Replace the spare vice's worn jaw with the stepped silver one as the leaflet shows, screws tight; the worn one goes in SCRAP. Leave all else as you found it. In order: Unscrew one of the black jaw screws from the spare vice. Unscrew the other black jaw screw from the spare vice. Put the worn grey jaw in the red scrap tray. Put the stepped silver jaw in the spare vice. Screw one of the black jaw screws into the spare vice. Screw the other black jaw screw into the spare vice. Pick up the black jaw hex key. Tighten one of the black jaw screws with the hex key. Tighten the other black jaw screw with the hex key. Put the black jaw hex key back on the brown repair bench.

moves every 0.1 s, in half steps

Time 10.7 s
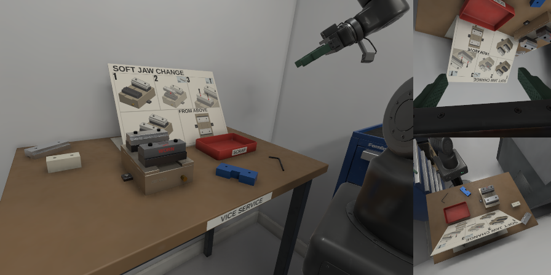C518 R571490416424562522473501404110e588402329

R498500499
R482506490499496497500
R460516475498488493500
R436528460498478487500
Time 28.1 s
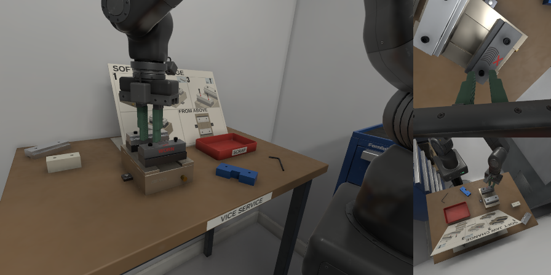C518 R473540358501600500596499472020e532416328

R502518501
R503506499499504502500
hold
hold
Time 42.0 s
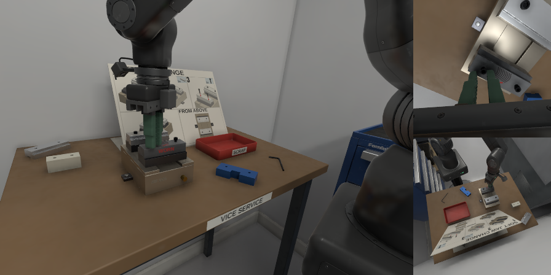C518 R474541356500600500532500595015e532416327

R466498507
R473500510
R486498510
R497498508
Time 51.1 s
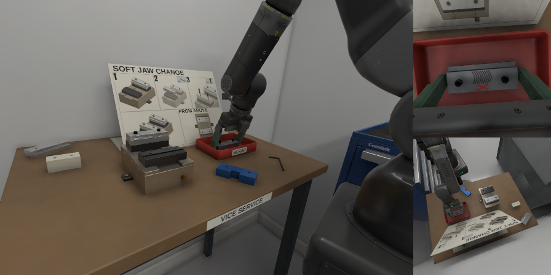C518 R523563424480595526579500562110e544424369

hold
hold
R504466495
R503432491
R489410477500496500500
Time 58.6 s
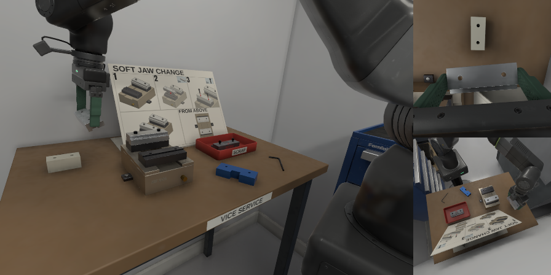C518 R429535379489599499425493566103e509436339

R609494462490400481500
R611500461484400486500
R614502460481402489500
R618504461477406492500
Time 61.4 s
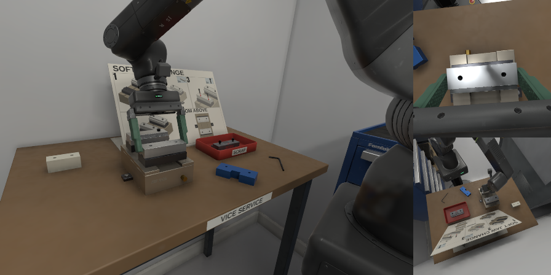C518 R479545363525591466419500441103e519427343

R504500495500500500500
hold
hold
R502498501500500500500
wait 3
R503498499500500500510
hold
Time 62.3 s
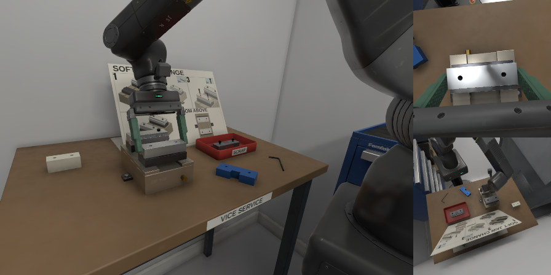C518 R479545363525591467419500441103e519427343

hold
hold
hold
hold
R503494499
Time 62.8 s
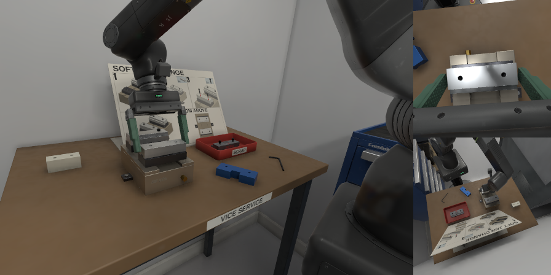C518 R479545362525591467419500441110e519427342

R503484497
R504472495
R503464497
R504468499
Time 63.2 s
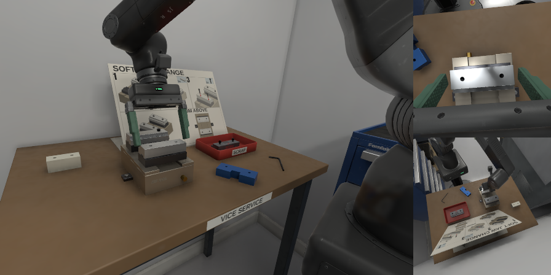C518 R479540362525591467419500441110e522425341

R504482501
R502494501
hold
hold
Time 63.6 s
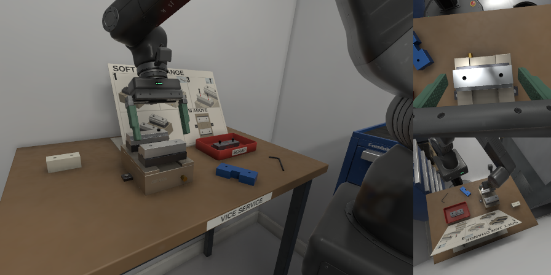C518 R479538362525591467419500441110e523424341

hold
R517488519504504508460
R533478544509508516460
R551482571519512530460
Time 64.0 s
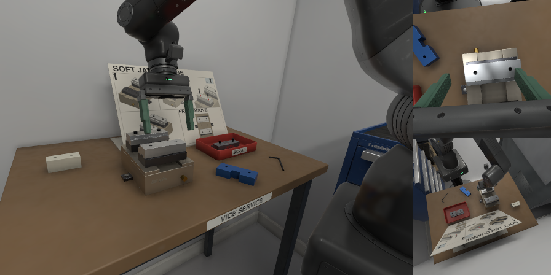C518 R483535368516594470417496444089e528421342

R560496589530516540460
R567500600538522543462
R568498602543526541500
R571498604540530531500
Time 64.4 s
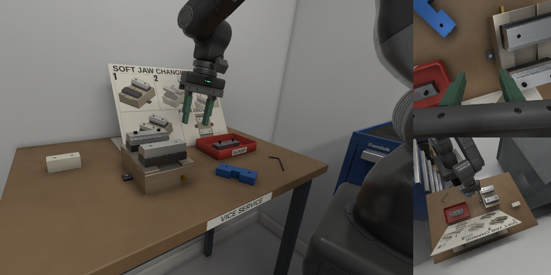C518 R497535389484599497412484456041e546411342

R574500603534530518500
R575510599522530504500
R577522593511530493500
R579534589497530484500
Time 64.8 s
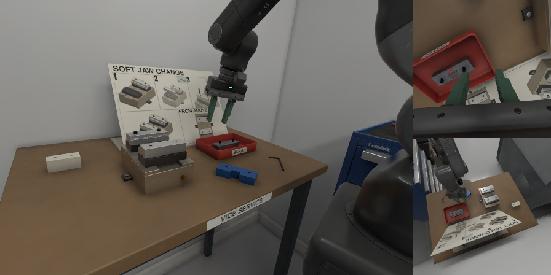C518 R513538410484598513404487474040e553411347

R579542583488526479500
R573544575484520479500
R562542564483516483500
R547538546488512487500
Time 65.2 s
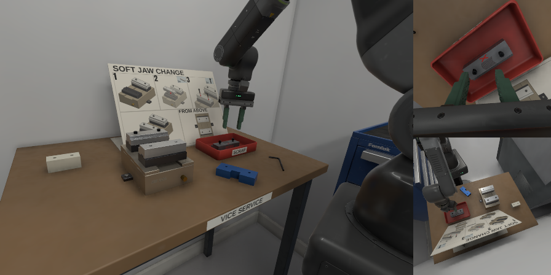C518 R528547425498600502401498489040e550419364

R530532528494506494500
R515518512497502497500
hold
hold
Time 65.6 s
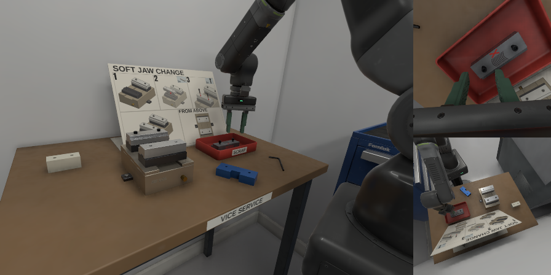C518 R530551428500600499400500491040e549423370

hold
hold
hold
R497500497
hold
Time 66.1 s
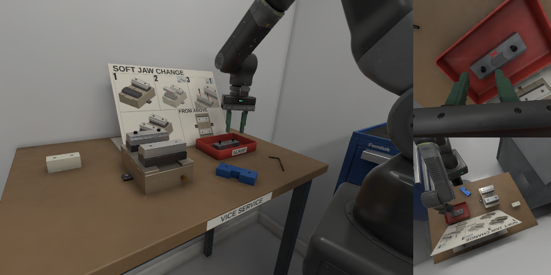C518 R530551428500600500400500491040e549423370

hold
hold
R500512500500500500482
R499526502
R499534502
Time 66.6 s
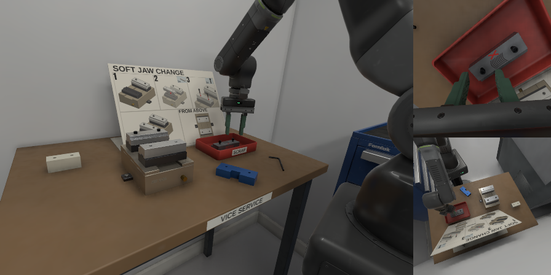C518 R530554428500600499400500490040e548424372

R500530500
R501518498
hold
hold
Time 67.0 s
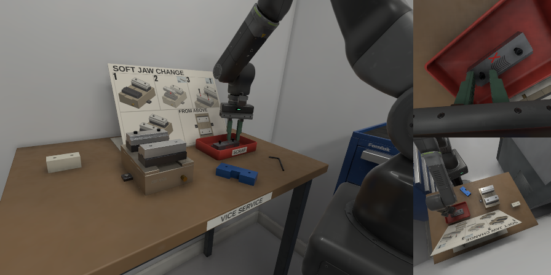C518 R530558429500600499400500491022e546427374

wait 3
R500498500502500501478
hold
R500498500
hold
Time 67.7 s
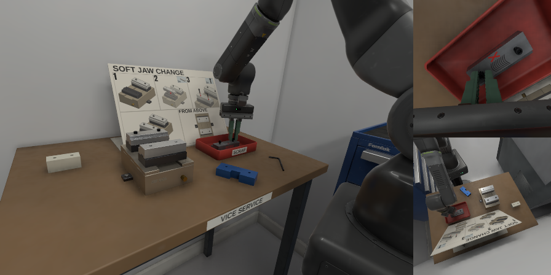C518 R530558429500600500400500490009e546427374

R501498498
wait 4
R501476498
R499452496
R493428485500504500500
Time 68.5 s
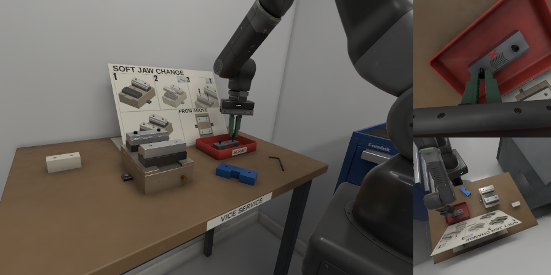C518 R529553429500600500400500491008e548424371

R481416470500508500500
R466420446500514500500
R452434426498518499500
R443446416498522499500
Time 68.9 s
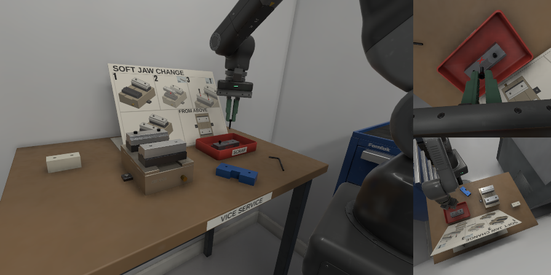C518 R523537418500600500400500500008e551415357

R440452411500524500500
R439464408500526500500
R440476407499526502500
R438488406497526501500
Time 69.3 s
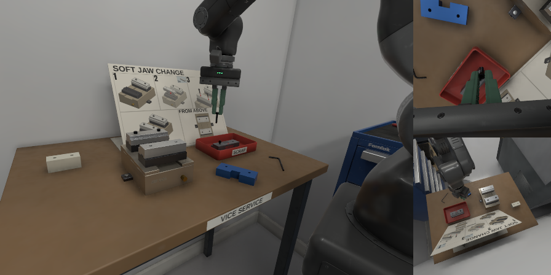C518 R510530399500600501402500519008e551410343

R437496403497526501500
R435500403500524500500
R436500405500522500500
R442500412499518502500
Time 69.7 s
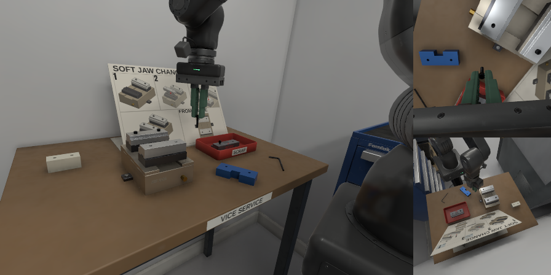C518 R496529379501600501407500536008e548409334

R450502425497514501500
R466512448497508501500
R481524470499504502500
R494520487
